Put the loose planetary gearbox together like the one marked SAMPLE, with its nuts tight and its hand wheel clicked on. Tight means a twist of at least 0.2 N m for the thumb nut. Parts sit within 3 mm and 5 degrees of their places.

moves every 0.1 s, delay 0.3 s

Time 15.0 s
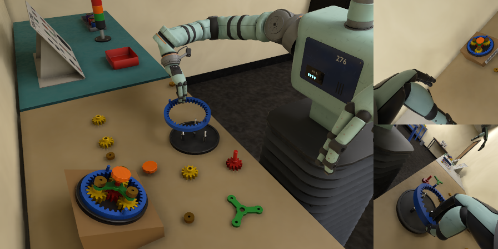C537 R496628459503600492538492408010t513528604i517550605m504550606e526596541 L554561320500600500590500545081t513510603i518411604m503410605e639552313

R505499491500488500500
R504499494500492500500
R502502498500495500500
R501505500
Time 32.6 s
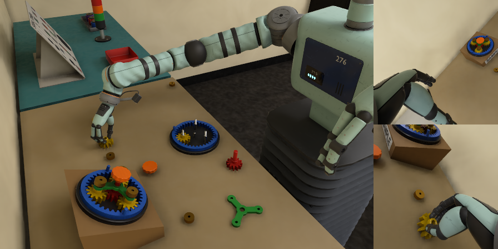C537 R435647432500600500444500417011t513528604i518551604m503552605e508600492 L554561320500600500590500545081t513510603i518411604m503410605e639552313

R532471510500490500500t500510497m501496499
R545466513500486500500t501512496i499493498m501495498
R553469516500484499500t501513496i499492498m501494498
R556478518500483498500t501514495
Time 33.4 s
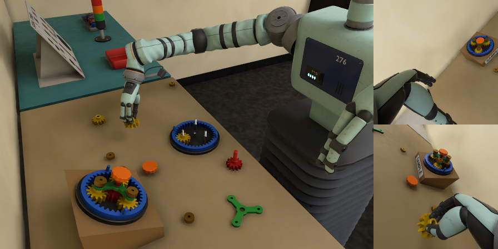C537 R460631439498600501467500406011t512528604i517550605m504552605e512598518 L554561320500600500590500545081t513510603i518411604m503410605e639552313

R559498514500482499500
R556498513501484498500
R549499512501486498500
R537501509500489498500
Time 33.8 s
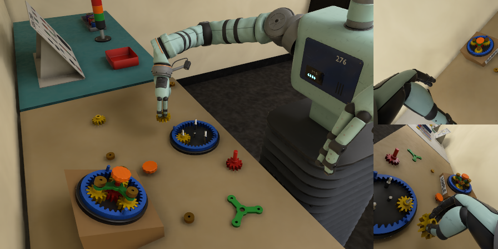C537 R488630446498600500497500400010t512529604i518550605m504553605e522596536 L554561320500600500590500544081t513510603i518411604m503410605e639552313

R523502505500493499500
R512504502500496499500
R505506500500498499500t501511496i499495498m500494497
R501505500500499499500t501508498i499496499
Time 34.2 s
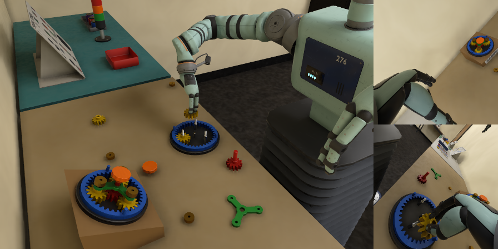C537 R507631451498600501515501401010t512529604i518550605m504553605e526593542 L554561320500600500590500544081t513510603i518411604m503410605e639552313

Rm500495498
R501499501
hold
hold
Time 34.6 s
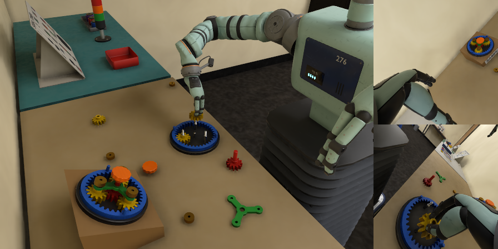C537 R509633451499600501518501402010t513528604i518550605m504552605e526595542 L554561320500600500590500544081t513510603i518411604m503410605e639552313

hold
hold
R500499500
hold
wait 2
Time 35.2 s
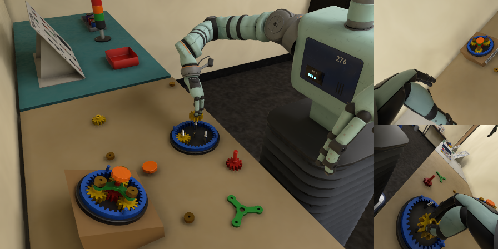C537 R509633451500600501518501402011t513528604i518550605m503552605e526595542 L554561320500600500590500545081t513510603i518411604m503410605e639552313

R501500500500502500500
R500501500500505500500
R499502500499505501500
R500503500499503501500
R501504500500501500500
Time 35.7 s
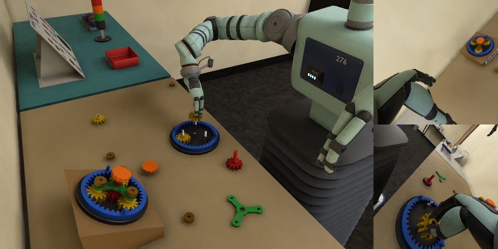C537 R509634450500600501515501401011t513528604i518550605m503552605e527595542 L554561320500600500590500545081t513510603i518411604m503410605e639552313

R500504501
R500504501
R501504501
R501504500
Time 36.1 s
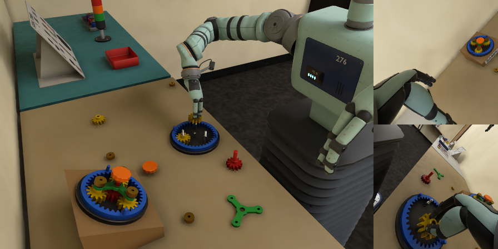C537 R508636450499600500512500401011t513528604i518550605m503552605e527596542 L554561320500600500590500545081t513510603i518411604m503410605e639552313

R501503500
R501503500
R501504501
R500504501
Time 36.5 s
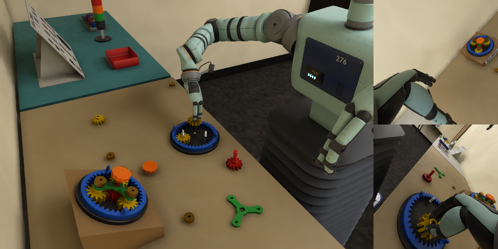C537 R508638450499600500512500401011t513528604i518550605m503552605e528598542 L554561320500600500590500544081t513510603i518411604m503410605e639552313

R500506501t500510497m500495498
R500499501t500512496i500495498m500494497
Rt501513495i500493497m500496498
R500499500
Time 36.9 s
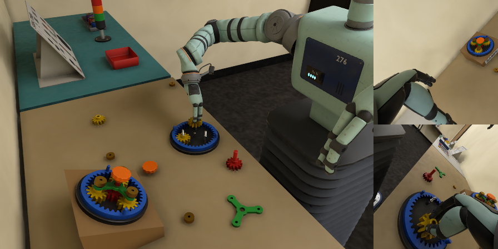C537 R508639450499600500511500401011t513528604i518550605m503552605e528599542 L554561320500600500590500545081t513510603i518411604m503410605e639552313

Rm501496499
hold
hold
Rt501508498i499496499
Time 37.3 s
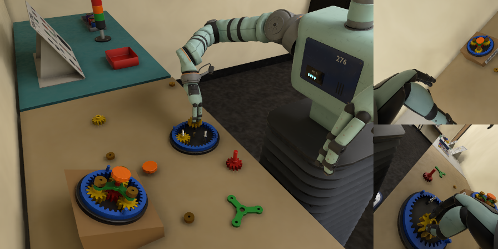C537 R508639450500600500512500401010t513528604i518549604m503552605e528598542 L554561320500600500590500544081t513510603i518411604m503410605e639552313

R500497500m500494498
hold
R502497501500498502500
R503498501499496504500
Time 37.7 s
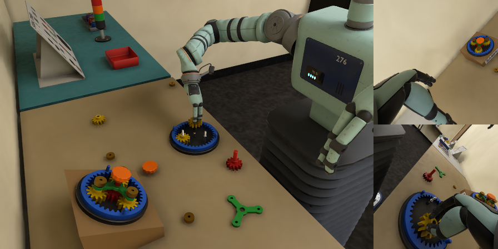C537 R508639450499600500512500401010t513529604i518549604m504553605e528598542 L554561320500600500590500545081t513510603i518411604m503410605e639552313

R503500501499497503500
R502503501500498501500
R501504501
R501504501
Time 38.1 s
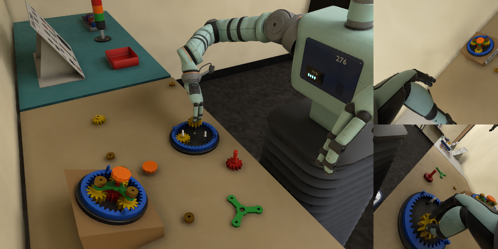C537 R508639450496600500515500401010t513529604i518549604m503552605e528598542 L554561320500600500590500544081t513510603i518411604m503410605e639552313

R501504501
R501504501
R501504501
R501504501
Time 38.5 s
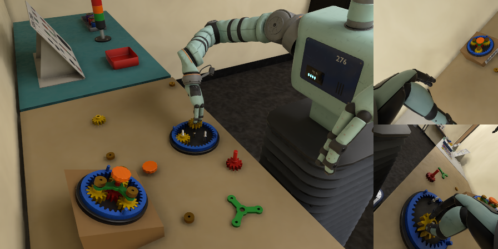C537 R509641450496600500516500401010t513529604i518549604m503552605e528600542 L554561320500600500590500545081t513510603i518411604m503410605e639552313

R501504501
R500504500
R500504500
R501504500
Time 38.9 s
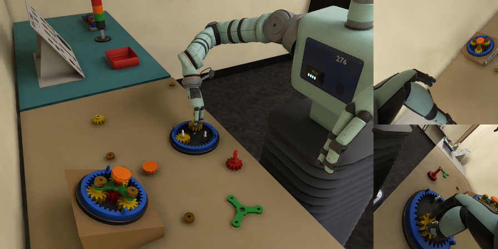C537 R509644450496600500516500401010t513529604i518549604m503552605e529601542 L554561320500600500590500545081t513510603i518411604m503410605e639552313

hold
R501500501t499509497m501494497
hold
Rt499511496i499494498
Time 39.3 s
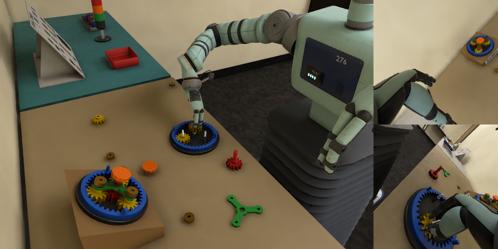C537 R509646450496600500516500401010t513529604i518549604m503552605e529602542 L554561320500600500590500545081t513510603i518411604m503410605e639552313

Rt500509497i499495498m500495498
Rt500503499i500499499m500498499
R501499501t500499500i500501500m500501500
R501498500t500498500i500502500m500501500
R501496500t500498500i500502500m500502500
R500490501t500498500i500503500m500502500
R500484502t500494500i500506500m500505500
R496478502500502500500t500493500i500507501m500505500
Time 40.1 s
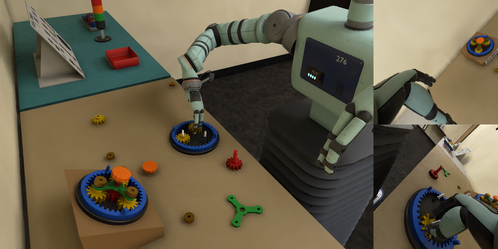C537 R509646450496600500516501401013t513527604i518551604m503554605e529602542 L554561320500600500590500545081t513510603i518411604m503410605e639552313

R490474502500505500500t500497500i500504501m500502500
R474480504500512500500t500493500i500507500m500505500
R458489505500518499500i500506500m500505500
R449495507500523499500
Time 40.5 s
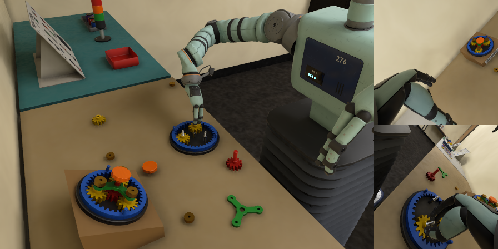C537 R507638451496600500514501401025t513521604i518557605m503559605e527596543 L554561320500600500590500545081t513510603i518411604m503410605e639552313

R444498508500525500500
R440499507500526500500
R437500507500527500500i500501500
R437500510500527501500
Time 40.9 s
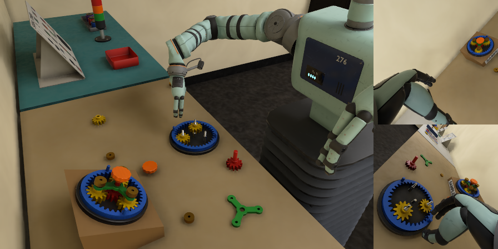C537 R488634453498600501485501401035t513516604i518563605m503564605e525594540 L554561320500600500590500545081t513510603i518411604m503410605e639552313

R439500513500526501500
R440499512500526501500
R441498510500527501500
R442498508500526501500
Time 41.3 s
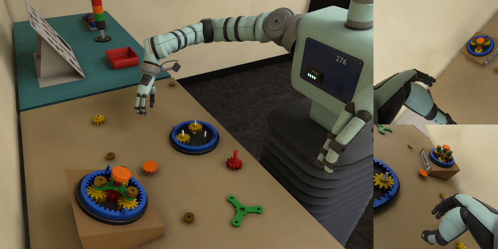C537 R463634457500600502452501412036t513515604i518564605m503564605e520595534 L554561320500600500590500545081t513510603i518411604m503410605e639552313

R445502507500524501500
R456510505500519502500
R469517504501514502500
R483515503501508502500
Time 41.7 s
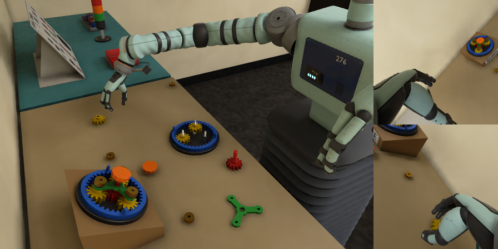C537 R437634461502600501422502437037t513515604i518564605m503564605e513595520 L554561321500600500590500545081t513510603i518411604m503410605e639552313

R493510501501503502500
hold
R501500500
hold
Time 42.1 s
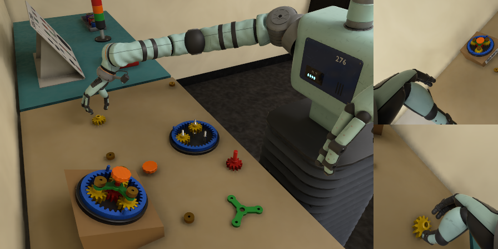C537 R422640463502600500410502456037t513515604i518564605m503564605e508596507 L554561320500600500590500545081t513510603i518411604m503410605e639552313

hold
R501503500
R502507500499501500500
R502509500
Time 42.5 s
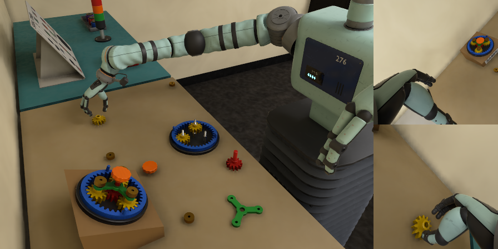C537 R421642463501600501410501456037t513515604i518564605m503564605e508596506 L554561320500600500590500545081t513510603i518411604m503410605e639552313

R501508500t500502500i500498500m500497500
R501505500t500508500i500492500m500492500
R501503500t500511500i500489500m500488500
R502501501t500510500i500488500m500488500
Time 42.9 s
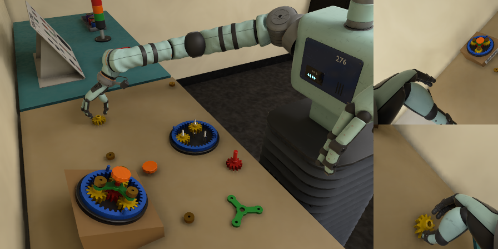C537 R421645463501600500410501457037t513515604i518564605m503564605e509598505 L554561320500600500590500545081t513510603i518411604m503410605e639552313

R502500501t500509500i500495500m500495500
Rt500502500i500495500m500496500
Rt500501499i500498499m500499499
Rt500506497i500495498m501496498
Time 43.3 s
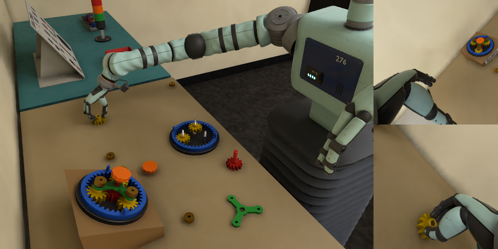C537 R421647463501600500410501457015t513525604i518553605m503552605e509599504 L554561320500600500590500545081t513510603i518411604m503410605e639552313

Rt501513496i499492497m501495498
Rt501514495
Rt501514496m500495499
R503495501t501511496i500494498
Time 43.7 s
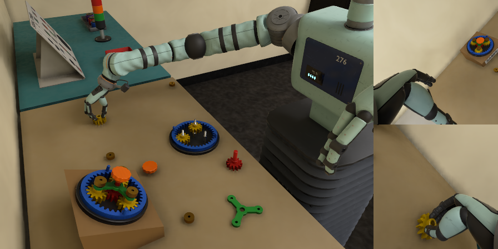C537 R421647463501600500410501457012t513526604i518550604m503551605e509599504 L554561320500600500590500545081t513510603i518411604m503410605e639552313

R505489500500498500500t500508498i500495499
R515479495500494500500
R531467489500490500500
R547464484500485500500t500510497
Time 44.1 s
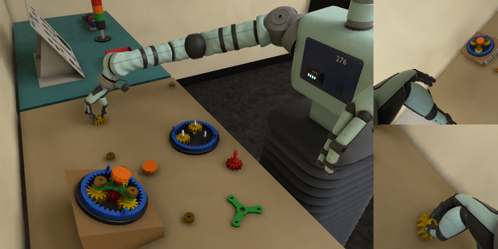C537 R422646463501600500410501457011t514527604i518550605m503551605e509598506 L554561320500600500590500544081t513510603i518411604m503410605e639552313

R560472482500481500500t500512497i500494498m500495498
R565482481499479499500t500514495i500493497
R563490481499479498500m500494497
R560495481500479498500t501515495i499491497m501492497
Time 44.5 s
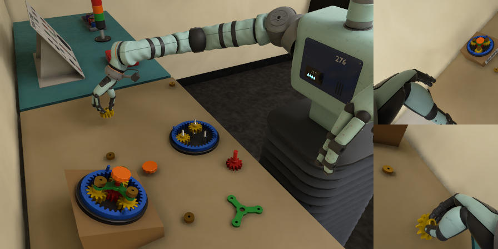C537 R437634457499600501419500441011t513526604i518549605m503550605e513596521 L554561320500600500590500544081t513510603i518411604m503410605e639552313

R560498482500478499500
R562499482500478499500
R564501483500478498500
R565501483500479498500
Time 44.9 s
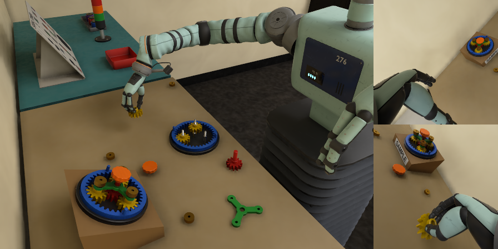C537 R461631450499600501438500422010t513527604i518549605m503550605e517595529 L554561320500600500590500545081t513510603i518411604m503410605e639552313

R564500482500479499500
R560500482500479499500
R555501483500481498500
R545502487500485498500
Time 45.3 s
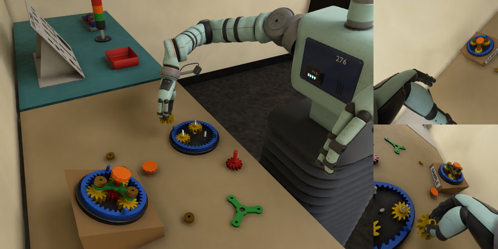C537 R491631441498600501470501405010t514527604i518548605m504550606e519596533 L554561320500600500590500545081t513510603i518411604m503410605e639552313

R530501491499490499500
R517502496499494499500
R508504500t499513496i499494498m500493497
R503504501t499510497i499495498m500494497e502508499
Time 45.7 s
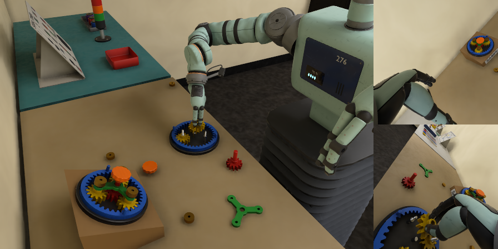C537 R513632434499600501494501400010t514527604i518548605m504550606e518599529 L554561320500600500590500545081t513510603i518411604m503410605e639552313

hold
Ri500495498
hold
hold
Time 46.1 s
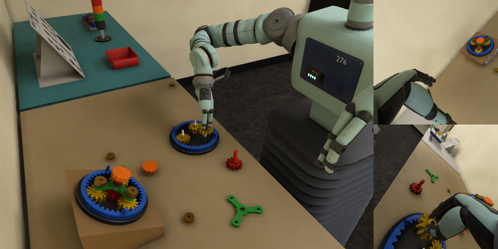C537 R516634433500600501498501400011t513526604i517549605m503550605e519601529 L554561320500600500590500545081t513510603i518411604m503410605e639552313

R501499501500499501500
R501500501499498502500
R501502500498498501500
R501502500
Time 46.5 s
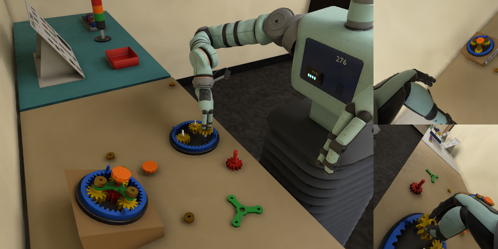C537 R516634433500600501498501400011t513526604i518549605m503550605e519601529 L554561320500600500590500544081t513510603i518411604m503410605e639552313

R501503501
R502503502
R502503502
R501504502
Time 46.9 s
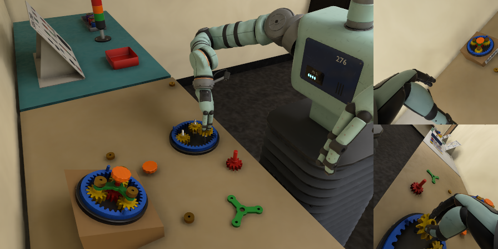C537 R516636433498600499500499400011t513526604i518549605m503550605e520603529 L554561320500600500590500545081t513510603i518411604m503410605e639552313

R501504501
R501504500
R501504501
R501504501
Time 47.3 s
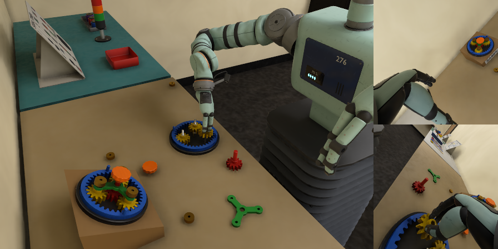C537 R516638433498600499500499400011t513526604i518549605m503550605e520604530 L554561320500600500590500545081t513510603i518411604m503410605e639552313

R501504501
R501505501t500512497
R501504501t500511497i500496499
R501504501
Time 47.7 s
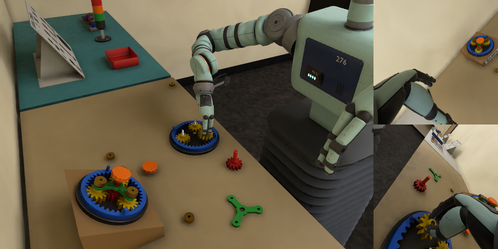C537 R516640433498600499500499400011t513526604i518549605m503550605e521605530 L554561320500600500590500545081t513510603i518411604m503410605e639552313

R501504501
R501504500
R501504500
R501504501
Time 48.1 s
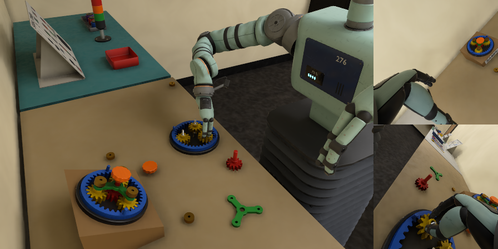C537 R516643433498600499500499400011t513526604i518549605m503550605e522607530 L554561320500600500590500544081t513510603i518411604m503410605e639552313

R501503501
hold
hold
hold
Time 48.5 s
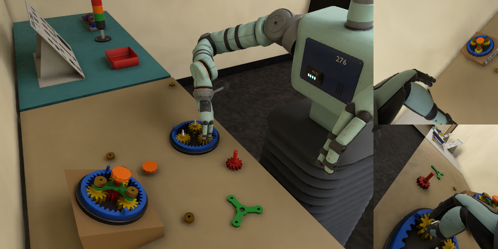C537 R516645433498600499500499400011t513526604i518549605m503550605e523608530 L554561320500600500590500545081t513510603i518411604m503410605e639552313

R501498501
R501496500
R500495500500499500500
R500497500501498499500
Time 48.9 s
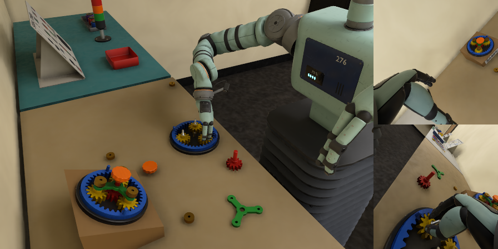C537 R516645433498600499500499400011t513526604i518549605m503550605e523608530 L554561320500600500590500545081t513510603i518411604m503410605e639552313

R500500499502498499500
R500502499
R500502500
hold
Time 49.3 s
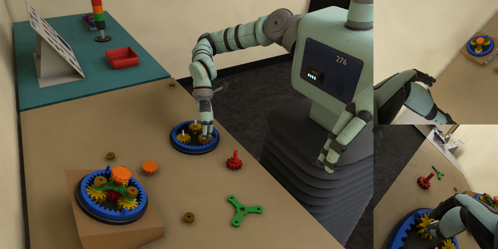C537 R516645433499600500502500400011t513526604i518549605m503550605e522607529 L554561320500600500590500545081t513510603i518411604m503410605e639552313

hold
Rt500508498i499497499m500495498
Rt500503499i500499499m500498499
R501497501t500499500i500501500m500501500
R501496502t500499500i500501500m500502500
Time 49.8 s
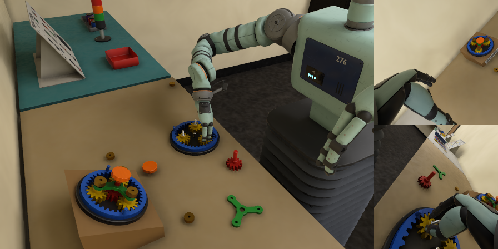C537 R516646433499600501503501400011t513526604i518549605m503550605e522608529 L554561320500600500590500545081t513510603i518411604m503410605e639552313

R501492502t500498500i500502500m500502500
R501487501t500498500i500503500m500502500
R500479500t500495500i500507500m500506500
R501473499500499500500t500495500i500509500m500507500
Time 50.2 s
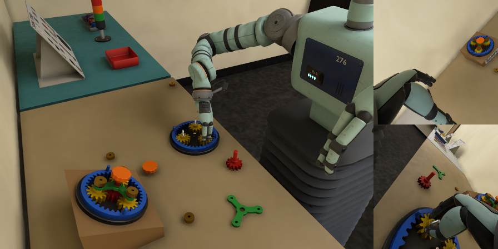C537 R516645433499600501503501400014t513525604i518550605m503552606e521607529 L554561320500600500590500545081t513510603i518411604m503410605e639552313

R507477491500498500500
R515485482500496500500
R526492471500494500500e488510467
R533497463499493500500
